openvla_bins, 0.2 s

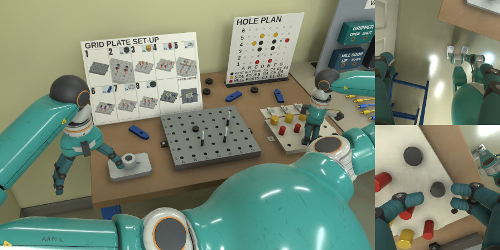R 412 45 1121, -3 76 65, -26 62 -74, 35, tips 0 -27 129, 12 25 131, -12 25 131. L -232 118 770, -4 76 65, 87 -29 39, 126, tips 0 75 145, 12 -74 147, -12 -74 147. Base. Camera 787, 3 -76 -65

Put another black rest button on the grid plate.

127 136 135 128 128 128 72 128 128 128 128 128 128 128 128 128 128 128 128 128 128 128 255 128 128 128 128 128 128 128 128 128 128 128 128
